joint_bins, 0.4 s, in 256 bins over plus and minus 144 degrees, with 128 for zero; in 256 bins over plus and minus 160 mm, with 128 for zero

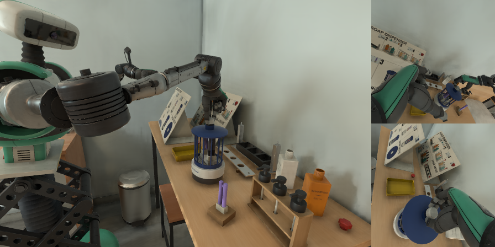R joints 108 61 -89 88 103 -65 -15, 582 -259 238, -1 -1 -100, 75 66 -1, 23, tips 17 28 124, 23 65 124, 6 66 125, -10 40 59, -21 39 53. L joints 46 44 -18 128 -113 59 -99, 486 51 352, 5 -93 -36, -100 -5 -2, 72, tips 15 12 123, 15 -106 124, 6 -44 74, -10 -40 67, -21 -39 60. Torso joints 229. Camera 211 -812 442, 42 85 -31, 90 -44 0

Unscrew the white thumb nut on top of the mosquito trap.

125 115 132 105 142 106 85 21 128 123 130 129 130 129 128 130 129 128 129 127 128 129 127 128 128 128 128 128 128 128 190 128 128 128 128 128 128 128 128 128 128 128 128 128 128 128 128
